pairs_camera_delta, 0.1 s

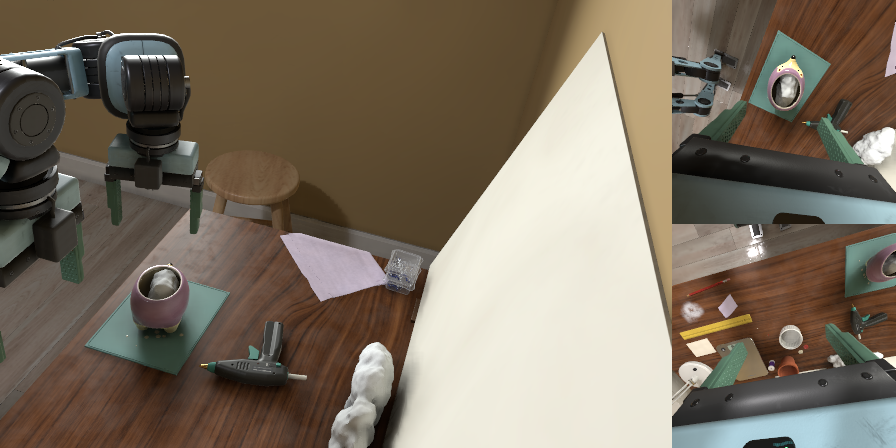R -286 79 631, -13 82 56, 27 -52 82, 110. L -259 -7 955, -13 83 55, 99 11 7, 100. Camera 753, 13 -82 -56

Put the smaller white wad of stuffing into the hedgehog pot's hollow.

done
